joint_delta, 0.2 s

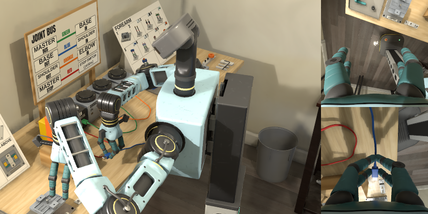R joints 57 38 -73 127 66 -102 -71, 334 -89 76, 0 -1 -100, -90 44 0, 0, tips 18 -2 131, 19 7 132, -19 14 130, -19 -12 130. L joints 114 89 -79 130 -65 116 -43, 303 330 312, 0 0 -100, 0 -100 0, 112, tips 19 66 131, 19 -66 131, -19 -66 131, -19 66 131. Torso joints 683. Base. Camera -185 1251 1221, 20 -81 -55, -97 -25 2

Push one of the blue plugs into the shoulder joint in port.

R538589546529576501577500t500526482i500462471m500466478r500534478 L501499500499501501501500 B500500500
